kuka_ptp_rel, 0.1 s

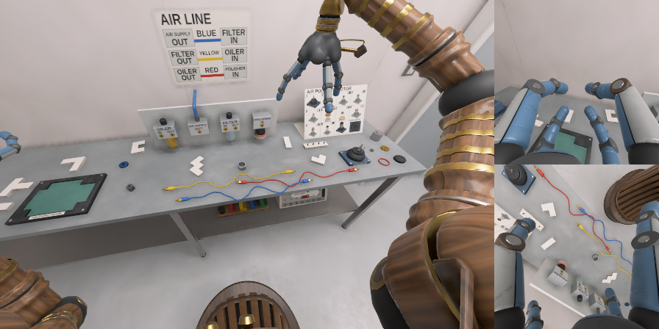R joints 53 102 -64 91 104 -115 -46, 670 -333 412, 0 0 -100, 0 100 0, 195, tips 0 -110 179, 140 0 163, 0 109 179, -140 0 163. L joints 69 33 -20 132 35 -75 134, 621 661 399, 95 31 -8, 28 -65 70, 53, tips 0 36 179, 36 0 179, 0 -36 179, -37 0 179. Torso joints 305. Base. Camera 115 -12 670, 68 -11 -73, -17 -99 0

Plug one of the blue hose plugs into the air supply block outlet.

R: PTP_REL {A1 0.20, A2 1.73, A3 -2.15, A4 1.11, A5 1.98, A6 2.57, A7 -0.94}
R: SET_thumb({thumb_x 0.0, thumb_y 1.9, thumb_z 0.5})
R: SET_middle({middle_x 0.0, middle_y -2.5, middle_z 0.5})
L: PTP_REL {A1 0.30, A2 -1.21, A3 -0.20, A4 0.45, A5 2.36, A6 0.56, A7 -1.35}
L: GRIP(52.6)
